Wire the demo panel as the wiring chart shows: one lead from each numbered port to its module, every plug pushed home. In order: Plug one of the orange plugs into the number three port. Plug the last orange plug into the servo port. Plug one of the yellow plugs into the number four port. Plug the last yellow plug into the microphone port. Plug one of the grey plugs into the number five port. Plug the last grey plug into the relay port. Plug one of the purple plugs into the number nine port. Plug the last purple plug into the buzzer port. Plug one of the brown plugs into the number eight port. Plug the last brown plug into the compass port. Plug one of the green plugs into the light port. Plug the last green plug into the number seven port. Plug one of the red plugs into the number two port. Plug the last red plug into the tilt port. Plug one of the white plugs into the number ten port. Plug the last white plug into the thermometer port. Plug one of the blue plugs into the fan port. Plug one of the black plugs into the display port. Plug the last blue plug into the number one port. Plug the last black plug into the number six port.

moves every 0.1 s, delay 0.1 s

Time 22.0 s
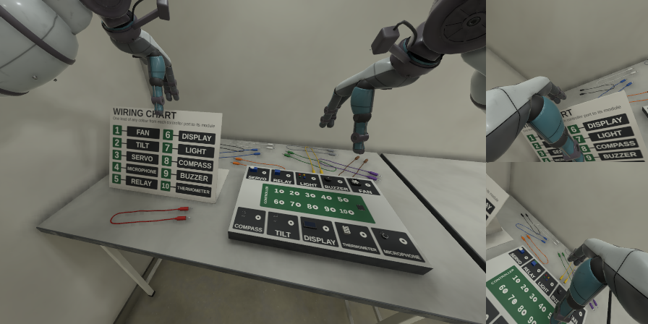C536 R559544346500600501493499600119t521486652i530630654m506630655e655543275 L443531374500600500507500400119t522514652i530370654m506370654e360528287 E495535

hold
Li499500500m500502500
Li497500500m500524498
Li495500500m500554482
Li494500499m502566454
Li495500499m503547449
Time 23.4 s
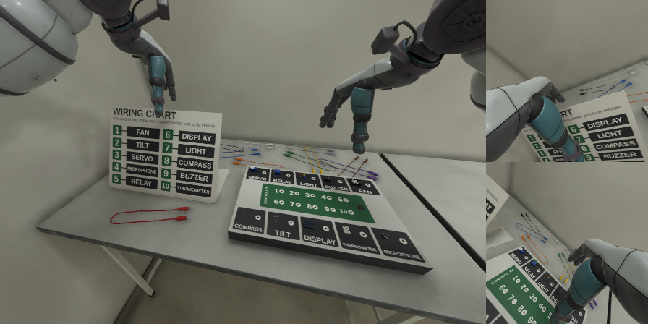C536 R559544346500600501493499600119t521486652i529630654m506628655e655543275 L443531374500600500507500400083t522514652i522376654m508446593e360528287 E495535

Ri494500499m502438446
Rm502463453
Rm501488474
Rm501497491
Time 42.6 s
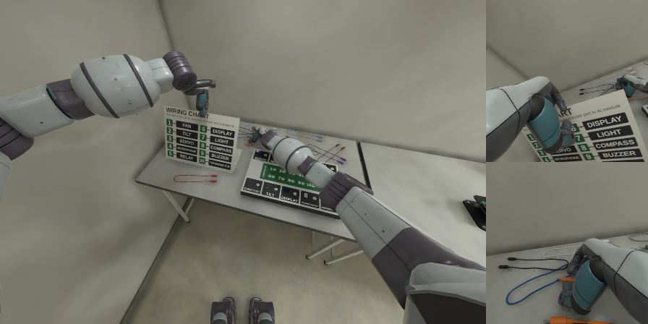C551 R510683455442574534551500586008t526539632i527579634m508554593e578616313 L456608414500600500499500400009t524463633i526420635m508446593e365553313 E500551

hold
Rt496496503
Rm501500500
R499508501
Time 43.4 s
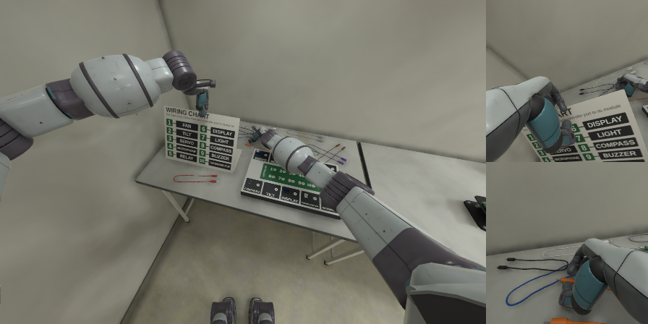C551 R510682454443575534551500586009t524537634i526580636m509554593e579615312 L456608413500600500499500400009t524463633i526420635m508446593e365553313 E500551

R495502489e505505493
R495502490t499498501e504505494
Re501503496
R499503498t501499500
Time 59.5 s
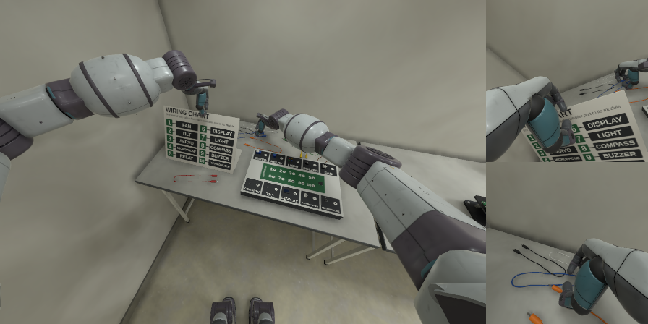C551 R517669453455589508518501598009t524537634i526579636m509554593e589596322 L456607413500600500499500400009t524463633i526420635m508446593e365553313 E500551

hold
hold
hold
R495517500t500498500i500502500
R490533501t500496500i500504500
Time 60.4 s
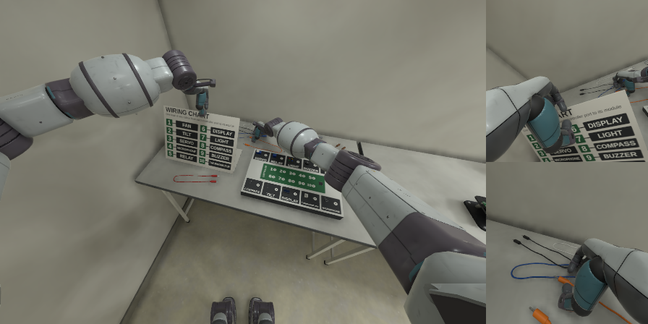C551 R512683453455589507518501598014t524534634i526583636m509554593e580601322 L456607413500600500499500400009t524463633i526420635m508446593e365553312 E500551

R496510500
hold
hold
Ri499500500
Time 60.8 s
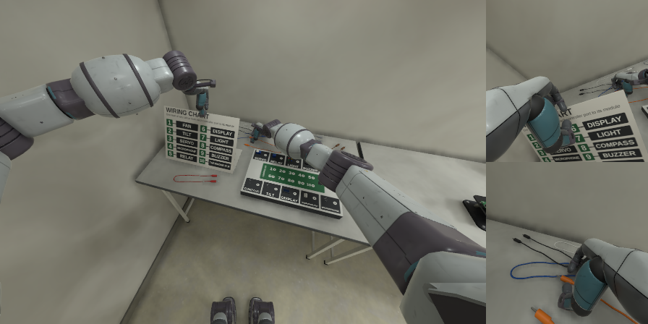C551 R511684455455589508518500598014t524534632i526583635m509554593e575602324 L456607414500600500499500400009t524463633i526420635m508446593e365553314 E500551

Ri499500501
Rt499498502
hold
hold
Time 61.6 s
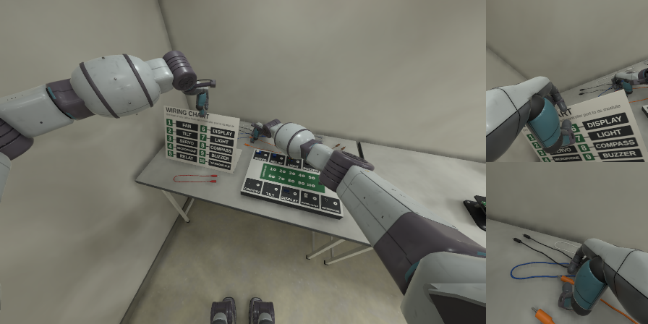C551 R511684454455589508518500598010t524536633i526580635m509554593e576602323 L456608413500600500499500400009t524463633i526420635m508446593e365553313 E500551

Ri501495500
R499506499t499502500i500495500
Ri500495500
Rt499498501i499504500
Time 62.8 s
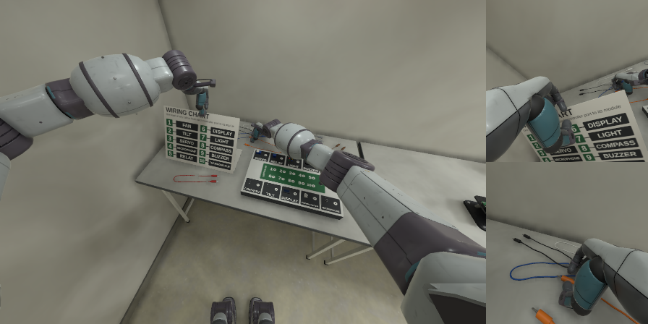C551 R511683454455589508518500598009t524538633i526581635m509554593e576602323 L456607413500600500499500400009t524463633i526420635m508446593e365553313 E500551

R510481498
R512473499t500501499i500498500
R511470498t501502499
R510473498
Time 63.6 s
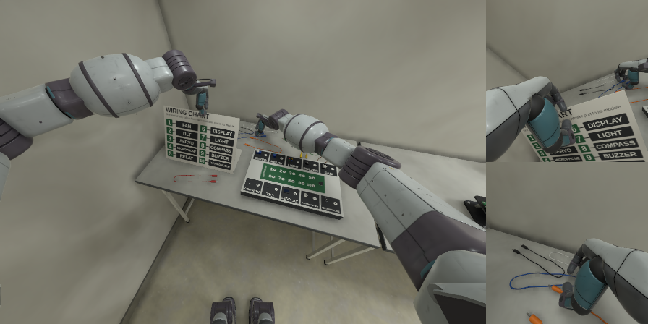C551 R517669453455589508518500598010t524537633i526580636m509554593e589596322 L456607413500600500499500400009t524463633i526420635m508446593e365553313 E500551

hold
hold
hold
hold
hold
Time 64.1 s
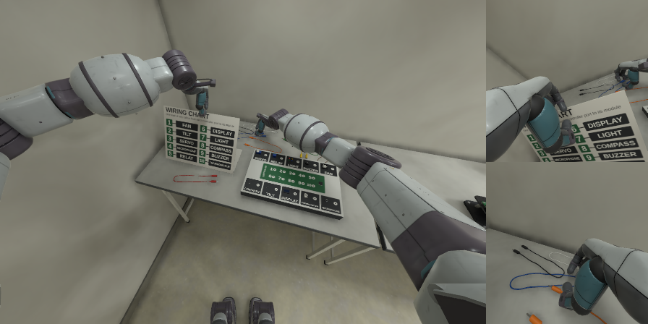C551 R517668453455589508518500598010t524537633i526580636m509554593e590596322 L456607413500600500499500400009t524463633i526420635m508446593e365553313 E500551

R500480500500501501500
R500458499500502502500e518484501
R500443498501504503500e525480500
R499446491501505505500e526485496
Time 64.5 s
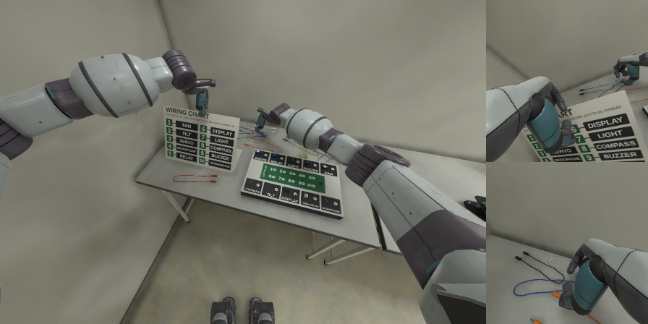C551 R517657453454588510520500598010t524537633i526580636m509554593e593594321 L456607413500600500499500400009t524463633i526420635m508446593e365553312 E500551

R496458477501506506500
R494467465501507507500
R492490455501508507500
R492514452502508507500
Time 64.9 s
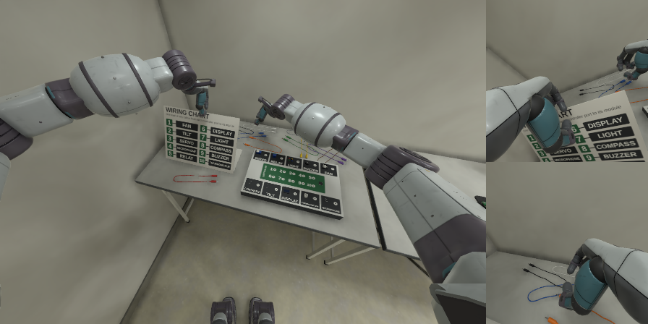C551 R515641443448584517530500595010t524537633i526580636m509554593e605591317 L456607413500600500499500400009t524463633i526420635m508446593e365553312 E500551

R494537463502508507500
R497550478502508507500e499537474
R497558490502507506500e490536479
R499559496502506505500e485534481
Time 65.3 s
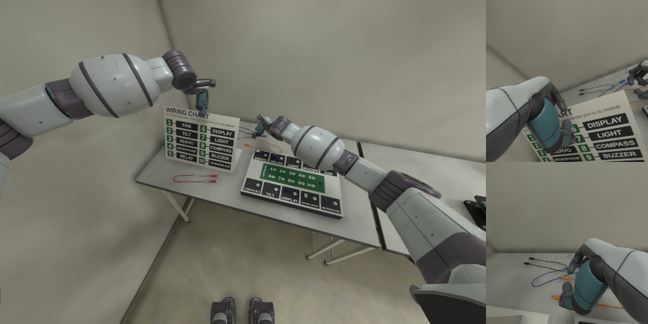C551 R513655430443578525541500591010t524537633i526580636m509554593e610605305 L456607413500600500499500400009t524463633i526420635m508446593e365553313 E500551

R500552498502504504500e484528485
R500541498e486520489
R501525499501502501500e491512494
R500513499e495507497
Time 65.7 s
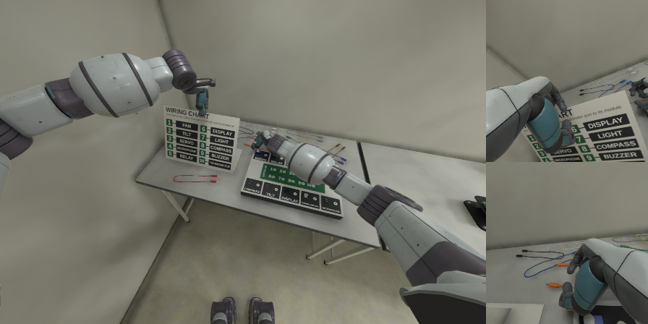C551 R512674430440575529544500590010t524537633i526580636m509554593e605615299 L456607413500600500499500400009t524463633i526420635m508446593e365553313 E500551

Rt500501500e498503499
hold
hold
R501502500
hold
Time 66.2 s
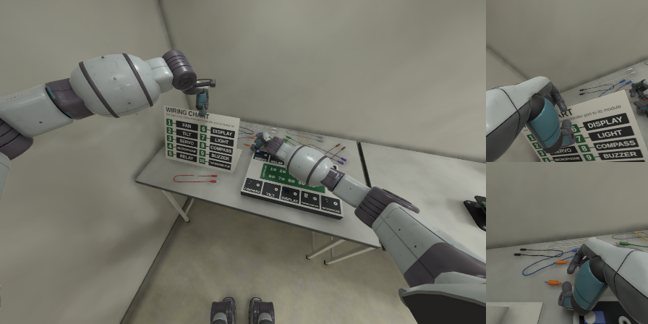C551 R512675430440574530546501589009t525537634i526580636m509554593e603617299 L456607413500600500499500400009t524463633i526420635m508446593e365553313 E500551

Rt498501499
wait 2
R489504507
R478507514t497500500
R473510516t498500500
R479512514t500500501
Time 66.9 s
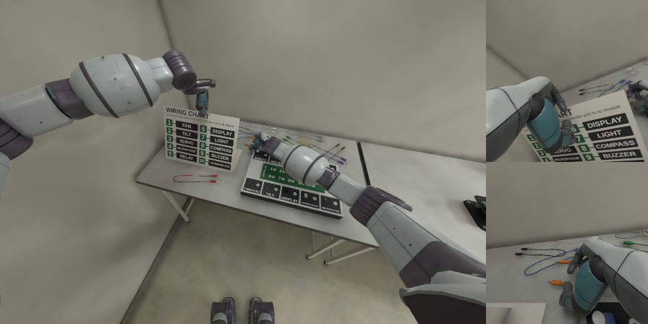C551 R508677432440574530545501589009t523538633i526580636m509554593e598618301 L455607413500600500499500400009t524463633i526420635m508446593e365553313 E500551

R488514508t501500501
R495514503t501500500
R499512500
R500510499e496502499
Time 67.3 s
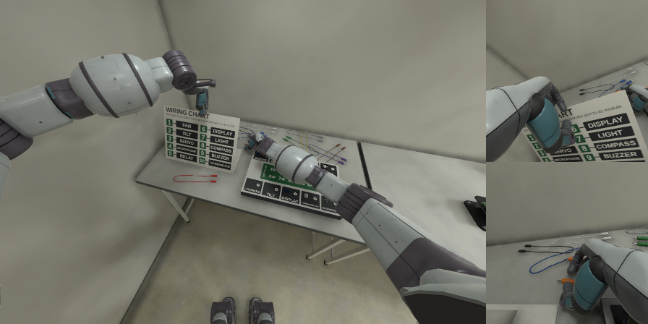C551 R502682436440574530545500589009t523538634i526580636m509554593e590620303 L456607413500600500499500400009t524463633i526420635m508446593e365553312 E500551

R500507500t500499500e498501500
R500507500e498502500
Re499503499
Rt499499501
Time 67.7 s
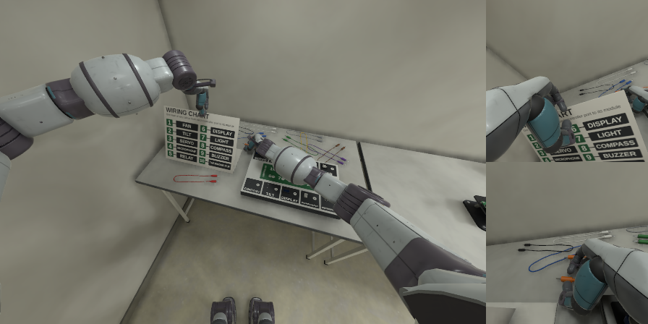C551 R502683437440574530545500589008t525538632i526580635m509554593e589620304 L456607414500600500499500400009t524463633i526420635m508446593e365553313 E500551

Rt499498502
hold
Ri500499500
hold
Rt499499502
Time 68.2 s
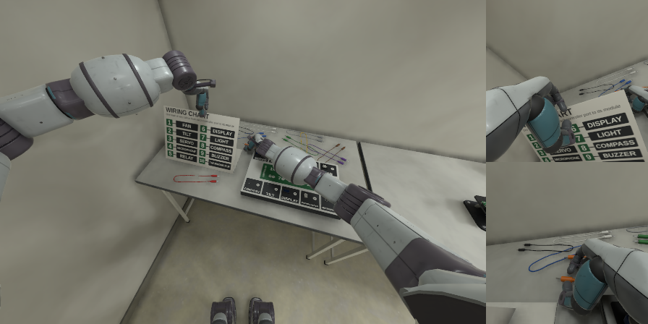C551 R502683437440574530545500589008t525538632i526580635m509554593e589620304 L456607413500600500499500400009t524463633i526420635m508446593e365553313 E500551

Rt499503501i500496500
hold
Rt499503501i501496501
Rt498502501i500496501
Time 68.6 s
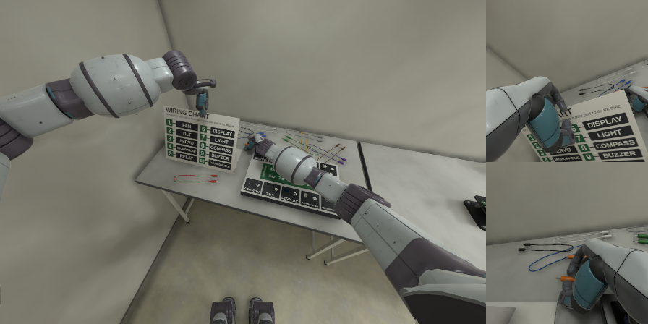C551 R502683436440574530545500589005t526540633i526576635m509554593e589620304 L456607413500600500499500400009t524463633i526420635m508446593e365553313 E500551

Rt498502501i500496501
Rt498503500i500495500
Rt498503500i500495500
Rt498499500i500498500
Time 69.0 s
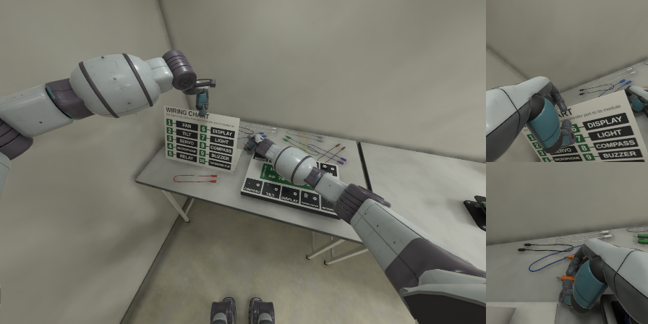C551 R502683436440574530545500589001t526542633i527572635m509554593e589620304 L456607413500600500499500400009t524463633i526420635m508446593e365553313 E500551

Rt499503499i501497499m500500499
Rt499507497i501493496m500500496
R501506500t500511496i502490495
R501505500t499510496m500500496
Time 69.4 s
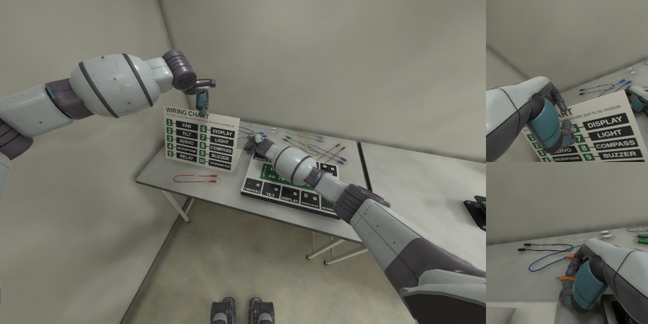C551 R502683436440574530545500589000t526543632i527569635m509554591e589620304 L456607413500600500499500400009t524463633i526420635m508446593e365553313 E500551

R501501500m500500496
R501496500m500500496
R501489501m500500496
R500481501t500508497i501493496m500500496
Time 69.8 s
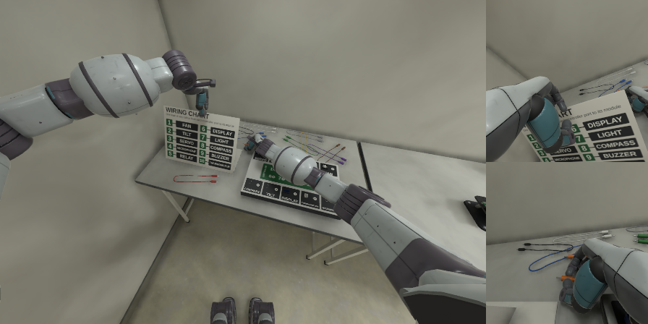C551 R502683436440574530545500589000t525543633i528569635m509554586e590620303 L456607413500600500499500400009t524463633i526420635m508446593e365553312 E500551

R500477500t500505498i500496498m500500496e508491503
R500478499t500504498m500500496e509491503
R500485500m500501497e506493503
R500493499500500500500i501496498e503497501
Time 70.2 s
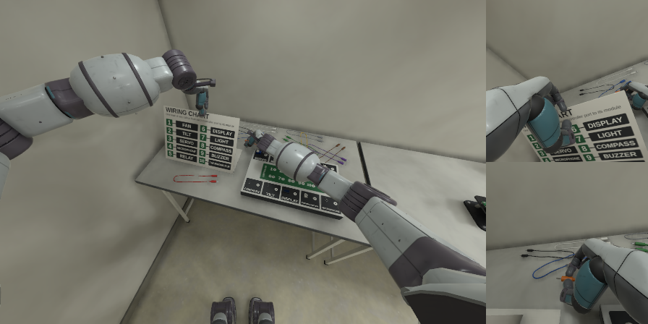C551 R502674436440574531546500589000t524543633i527569635m509554581e593618305 L456607413500600500499500400009t524463633i526420635m508446593e365553313 E500551

Rm500501499e501499501
R500499500
hold
hold
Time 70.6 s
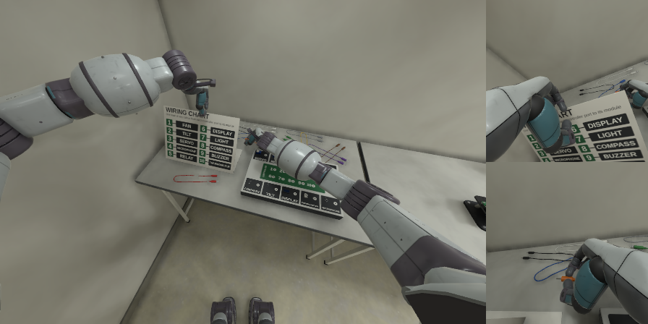C551 R502672436441574531546500589000t524543633i528569635m509555579e594617305 L456607413500600500499500400009t524463633i526420635m508446593e365553313 E500551

R504483496498497495500 L506503497498505501500
R508467492496494491500 L513506495497511502500
R512458489495492488500t501505498e528465514 L516506494497513503500
R515467483494492486500t501506498i501495498e526465513 L515506494497513503500
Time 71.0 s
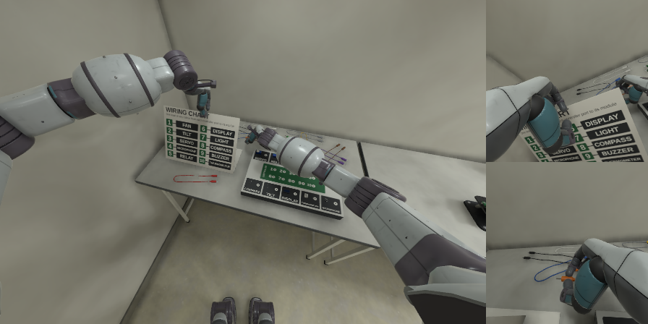C551 R504666435444578528543498590000t524543633i528569635m509556579e598612306 L458608412499600498492498400009t524463633i526420635m508446593e366553313 E500551

R517473481494491485500t501507497i501494497 L514506495497514502500
R518477480494491485500t501508497i501493497 L512504496497514502500
R518484479494491485500t501509496i501492496 L510505496497513501500
R519489478495491484500i501491495 L510505496498513501500
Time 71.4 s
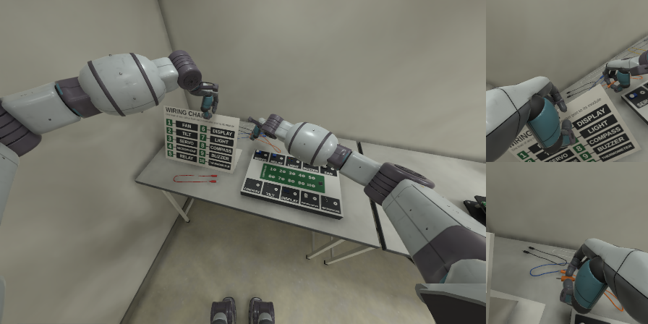C551 R511654427459589517532497595000t525543633i528569635m509556579e608600310 L463610410494600495473494404009t524463633i526420635m508446593e368553315 E500551

R519491479496491484500 L510504496499514501500
R519493479496491484500t502511495i502490495 L511504496499514501500
R519495479497491484500e514480502 L510504496499513500500
R518496479497491484500 L510503496500513499500
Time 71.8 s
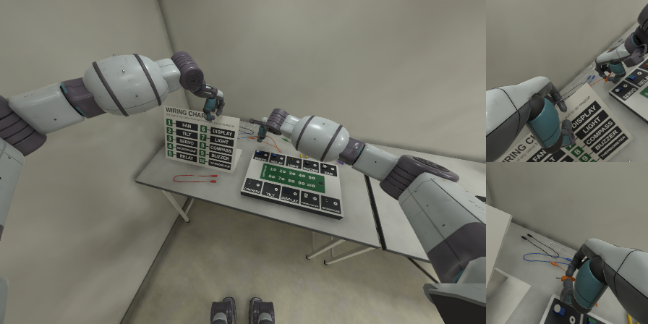C551 R520651418478597509520496598000t525544633i527569635m509556579e615592310 L467612408491599495455491411009t524463633i526420635m508446593e370553317 E500551

R518496480498492484500 L509503497501513499500e500500500
R517496481498492484500 L508503497501513499500
R517497480499492483500 L508503496501513499500
R517499480499492483500 L509504496501513498500
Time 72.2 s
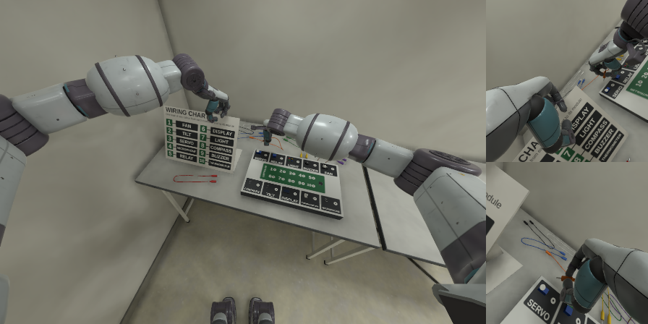C551 R528649410499600506508494600000t525544633i527569635m509556579e620586309 L471613407490600497439492421009t524463633i526420635m508446593e370554317 E500551

R517499480500492484500 L509504496502513498500
R518499480501492484500 L508503497502513497500
R517499480501492483500t501509496i502491496e509489498 L508504496502513497500
R517499480502493483500t501510496i502490495e508489498 L508503496503512496500
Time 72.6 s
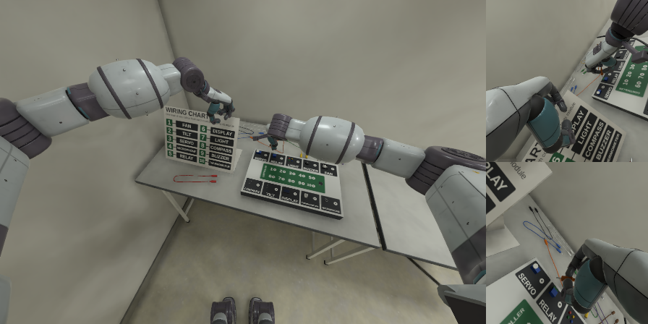C551 R536649401521597508495493600000t525544633i527569635m509556579e624582308 L475614405493600501425495434009t524463633i526420635m508446593e370556316 E500551

R518499480502493484500e509491496 L508503496504512496500
R518501478503493484500t501511495e510494494 L507503497504512496500
R519502477503493484500 L508504496503512496500
R520502477504493483500 L508503496504511495500
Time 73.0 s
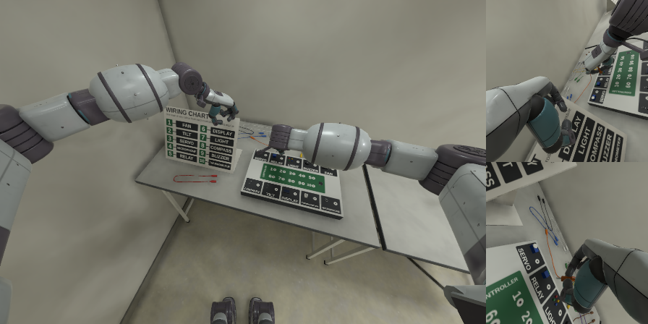C551 R545648393542590515483491598000t525544633i528569636m509556579e628578306 L478616404498600507415502448009t524463633i526420635m508446593e370559315 E500551

R520502477504493483500 L508502497504511494500
R521504475505493484500 L508504496504511494500
R523507473506494484500e513499487 L508504497505511494500e498510495
R524512472506494484500e512500486 L507504496505510493500
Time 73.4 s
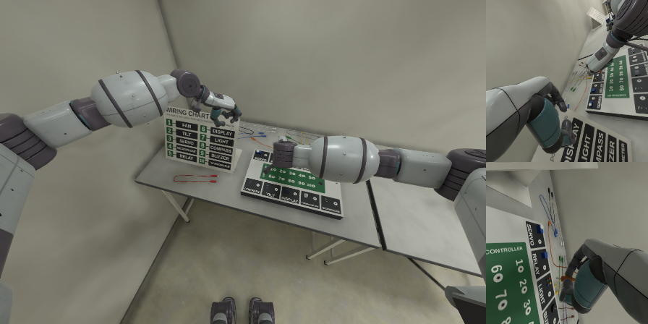C551 R554648384559576526471490595000t525544633i528569636m509556579e633578301 L482616403507599513408512463009t524463633i526420635m508446593e369564314 E500551

R521522476506494486500e507506488 L507503497505510493500
R517531481505495488500 L507504496505510492500
R509534489503497492500t502510495i501491495 L508504496505509492500
R503527497t502509496i501492496 L507504497505509492500
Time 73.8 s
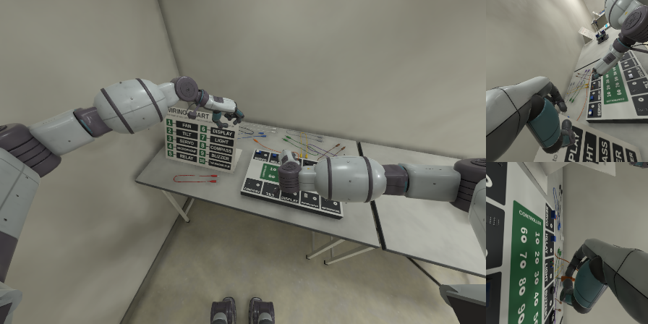C551 R563656375570561538461488591000t525544633i528569636m509556579e637580296 L486618402519596518405523478009t524463633i526420635m508446593e368569312 E500551

R500516501t501505498i500495498 L507503497505509491500
R500508500 L507504496505509490500
L508504496506508490500
L508503496506507490500
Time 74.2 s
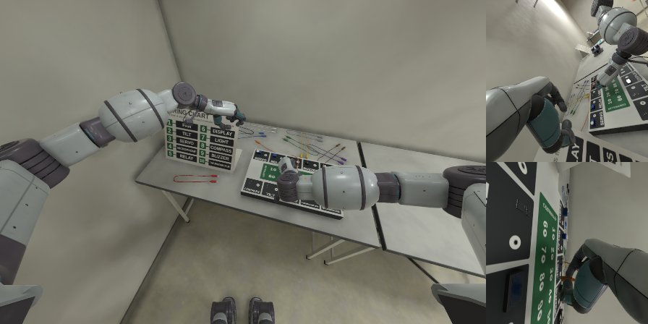C551 R564664374571558539460488591000t525543633i527569636m509556579e635584295 L489619400533592522407536492009t524463633i526420635m508446593e369578308 E500551

L508504496506507490500
L508504496506507489500
L508505496506507489500
L508505496505506489500
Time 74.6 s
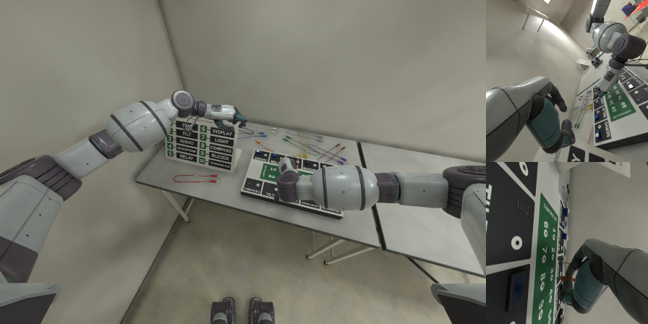C551 R563664374571559539460488591000t525543633i527569636m509556579e635584296 L493619399549584525413549505009t524463633i526420635m508446593e371589305 E500551

L509504495505506488500e511526492
L509504495505505488500e513527491
L510505495506505488500e515529491
L510505496505505487500
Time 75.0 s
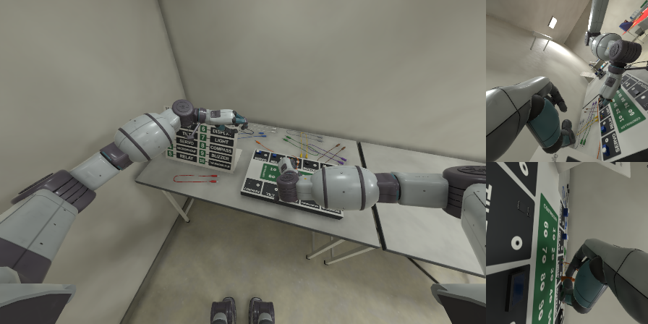C551 R563664374571559539460488591000t525543633i527569636m509556579e635584296 L497620397564572526423562516009t524463633i526420635m508446593e376600301 E500551

L510506495505504487500
L511505495505504487500
L511505495505503487500
L512506494504503486500
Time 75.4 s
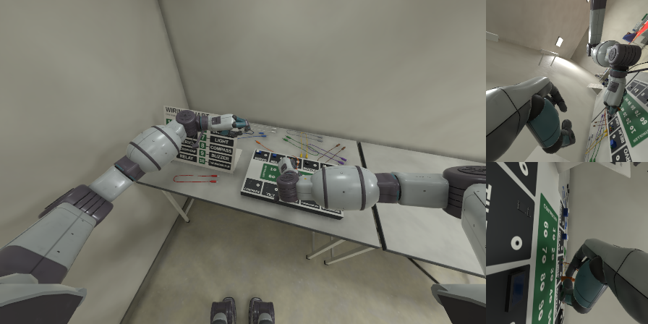C551 R563664374571559539460488591000t525543633i527569636m509556579e635584295 L502621395577558527437573526009t524463633i526420635m508446593e383612297 E500551

L513506494504503486500
L515507493504503486500
L519508492503502489500e531527489
L521509490502501494500e527523490
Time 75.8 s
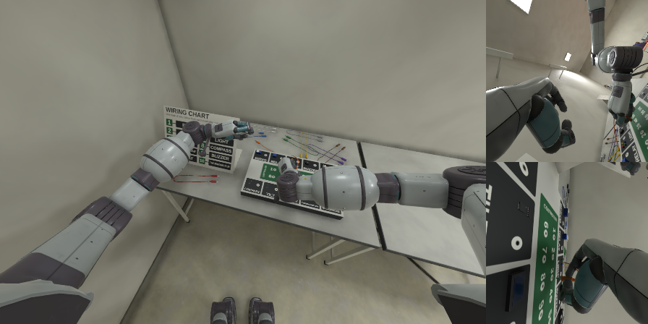C551 R563664374571559539460488591000t525543633i527569636m509556579e635584295 L507623392588540526453582533009t524463633i526420635m508446593e394624293 E500551

L516505493501500497500e516513494
L508502497
hold
hold
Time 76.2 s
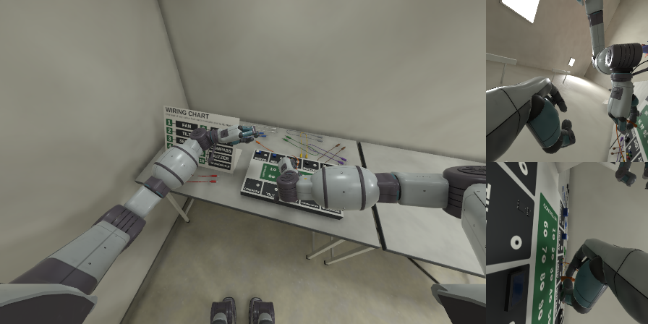C551 R563664374571559539460488591000t525543633i527569636m509556579e635584296 L513625390590533527459584535009t524463633i526420635m508446593e401630291 E500551

hold
hold
hold
R501503501
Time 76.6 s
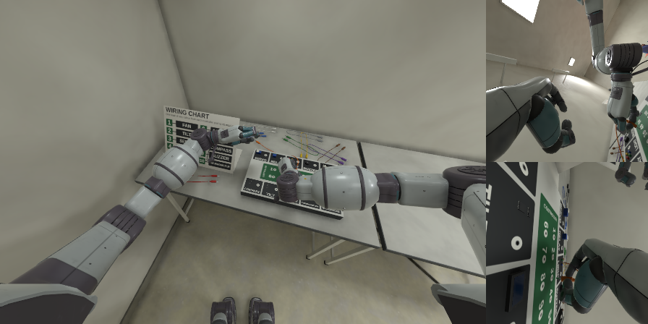C551 R563664374571559539460488591000t525543633i527569636m509556579e635584295 L514625390590534526459584535009t524463633i526420635m508446593e401630290 E500551

R501506501501499501500
R501507500e500499500
R501505500e500499501
R500503501
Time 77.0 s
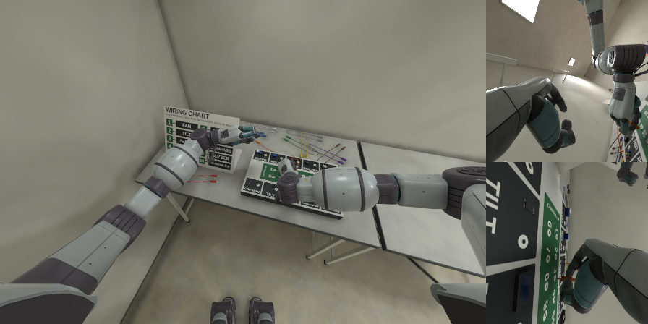C551 R564666374570559540459487590000t525543633i527569636m509556579e635585295 L514625390590534526459584535009t524463633i526420635m508446593e401630291 E500551

R500505500
R499503500
R499503500
R499503499
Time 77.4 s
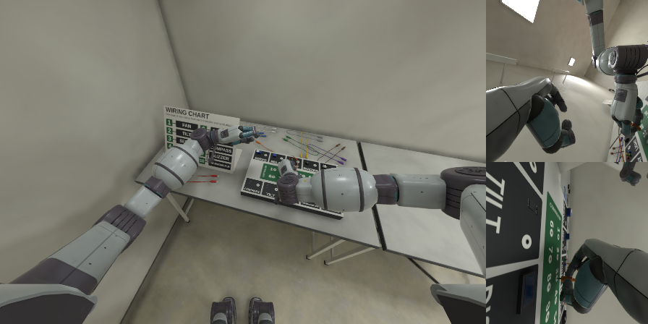C551 R564667374570559540459487590000t525543633i527569636m509556579e635585295 L514625390590534527459584535009t524463633i526420635m508446593e401630291 E500551

Ri501495497
R500502500t501507497i501494496
Ri502493496
Rt502509496i502492496
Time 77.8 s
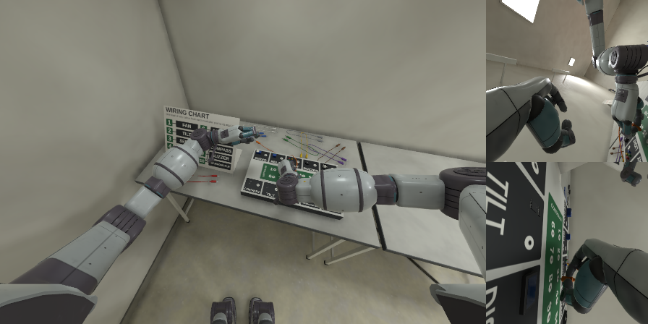C551 R563668374570559540459487590000t524544633i527569635m509556579e635585296 L514625390590534526459584535009t524463633i526420635m508446593e401630291 E500551

Ri502491495
Rt502511495i501490494
hold
Rt503513494i502488494
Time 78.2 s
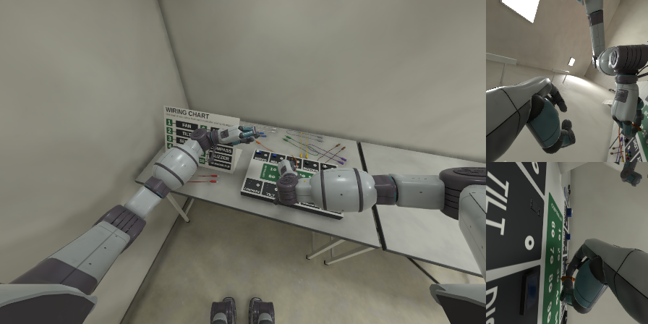C551 R563668374570559540459487590000t524544633i527569635m509556579e635585296 L514625390590534526459584535009t524463633i526420635m508446593e401630290 E500551

R500503500t503518491i503483490 L500500500
R501506499501499500500i504483490
R501508499t503519490i503482489
R501508500
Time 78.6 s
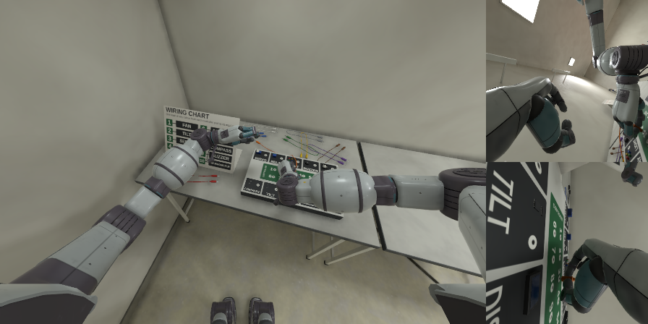C551 R564669374570559541459486590000t524544633i527570636m509556579e635586295 L514625390590534526459584535009t524463633i526420635m508446593e402630290 E500551

R501508501
R502510500
R502510500
R501510499
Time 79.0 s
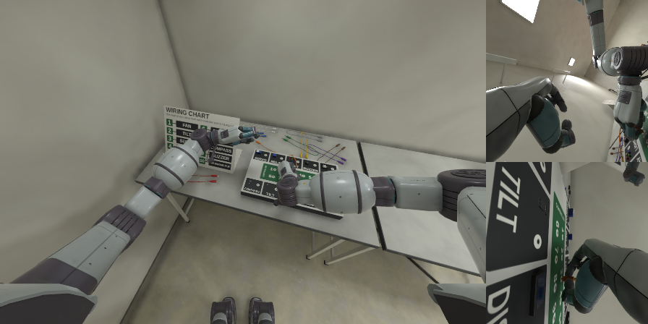C551 R564670374570559541459486590000t522545633i528570636m509556579e635587295 L514625390590534526459584535009t524463633i526420635m508446593e402630291 E500551

R501507500
R501508500499500500500
hold
hold
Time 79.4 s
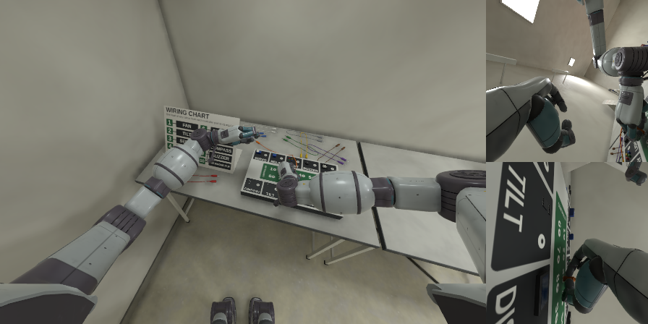C551 R564671375570559541459486590000t522545633i528570636m509556579e634587296 L514625390590534526459584535009t524463633i526420635m508446593e402630291 E500551

R500505499t505517491
R500502499
R500501499
hold
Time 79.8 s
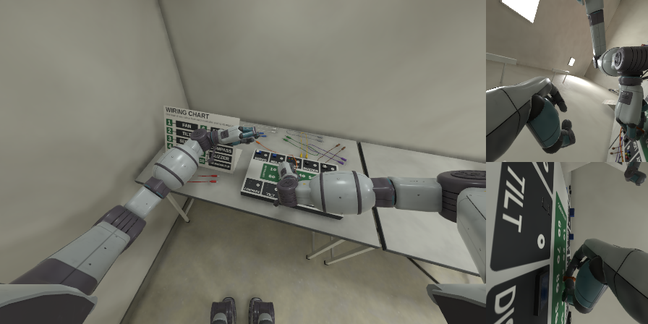C551 R564671374569559541459486590000t522545633i528570636m509556579e634587295 L514625389590534526459584535009t524463633i526420635m508446593e401630290 E500551

hold
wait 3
Rt503513494i502486492
Rt501505498i500495497
Rt500499500i501500500
